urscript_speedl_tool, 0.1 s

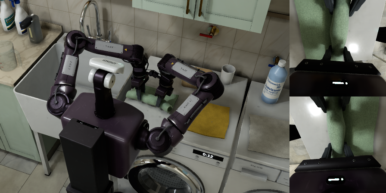R 98 1316 1284, -17 98 -4, 45 12 89, 37. L 1 1315 1332, 7 98 -16, -44 -12 -89, 35. Base. Camera 1361, 1 70 71, 100 -1 0

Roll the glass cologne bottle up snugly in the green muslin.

speedl(in_tool([0.004, 0.011, -0.005, 0.59, -0.03, 0.07]), a=5) # right
rq_move(185) # right
speedl(in_tool([-0.003, -0.004, -0.010, -0.60, -0.08, -0.09]), a=5) # left
rq_move(192) # left
set_base([0.000, 0.000, 0.00])
